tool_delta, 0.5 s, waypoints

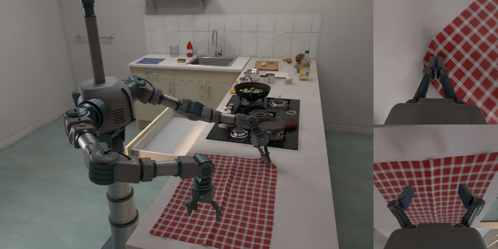R 31 782 888, 0 100 0, -94 0 34, 96. L 385 853 1374, 29 76 -58, -90 1 -44, 2. Base. Camera 1792, -2 42 91, 100 4 0

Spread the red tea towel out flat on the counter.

R500500500 L511502486500500500503 B500500500
